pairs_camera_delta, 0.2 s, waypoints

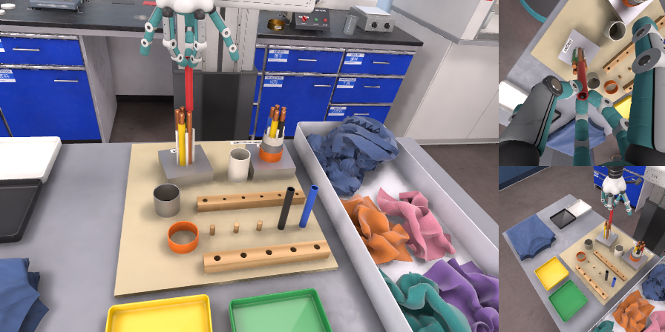R -121 -214 631, -8 78 62, 4 62 -78, 10, tips 0 -13 146, 92 -30 144, 8 11 146, -8 10 146, -89 -29 145. Camera 548, 11 -77 -63

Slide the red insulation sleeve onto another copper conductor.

position x=-1 y=+7 z=+5 grip=-10 thumb thumb_x=+1 thumb_y=+9 thumb_z=-5 index index_x=+0 index_y=+0 index_z=+0 middle middle_x=-6 middle_y=-8 middle_z=-5 ring ring_x=+6 ring_y=-7 ring_z=-5 little little_x=+0 little_y=+0 little_z=+0
